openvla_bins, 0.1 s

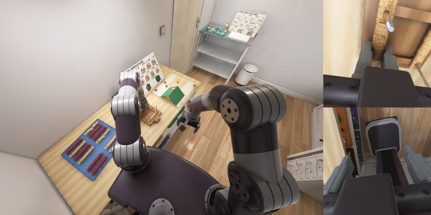R 151 118 698, 0 58 82, 90 36 -26, 94. L -161 15 991, 0 58 81, 81 48 -34, 21. Base. Head 26 55. Camera 889, 0 -58 -82

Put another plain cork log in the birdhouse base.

128 128 128 128 128 128 255 128 132 134 128 128 128 47 128 128 128 128 128
